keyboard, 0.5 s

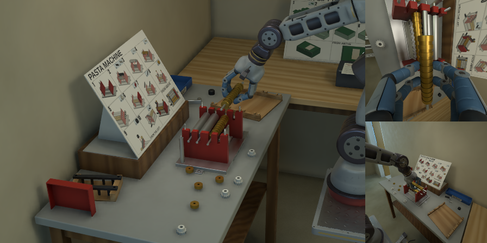R 129 794 1692, -46 87 20, -80 -50 34, 21, tips 19 -18 146, 18 19 147, -18 19 146, -18 -18 146. Base. Camera 976, -2 46 89, 100 5 0

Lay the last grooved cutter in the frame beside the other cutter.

> a20 f42 s55 i2 q2 j5 x15
